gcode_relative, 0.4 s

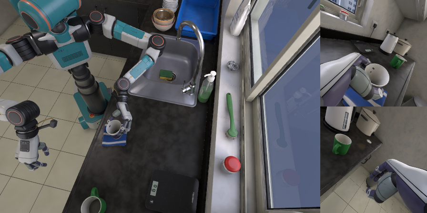R 609 -289 962, 0 0 -100, 79 -62 0, 28, tips 15 26 122, 24 69 123, 6 70 123, -8 31 78, -18 32 71. L 608 8 891, 30 -83 -47, -94 -34 1, 55, tips 14 -11 122, 20 -82 123, 4 -81 122, -13 -78 119, -27 -79 107. Camera 1000 -19 1721, -40 29 -87, 54 84 3

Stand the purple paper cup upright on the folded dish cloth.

T1 G91 G1 X0.2 Y0.1 Z0.5 A0.0 B0.0 C0.0 S27.9
T2 G91 G1 X-1.0 Y1.6 Z-1.0 A1.2 B0.8 C0.0 S40.8
